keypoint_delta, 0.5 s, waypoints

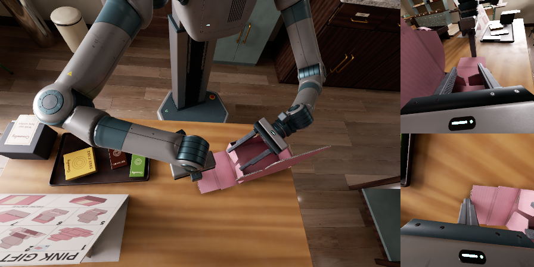R 45 669 153, 7 100 2, 95 -8 29, 0. L 195 604 200, -77 42 -47, -50 5 86, 65. Base. Camera 1482, 10 90 44, 99 -11 0

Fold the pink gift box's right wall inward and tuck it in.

R488480495536497512543488514 L499505500500503505504504497 B500500500
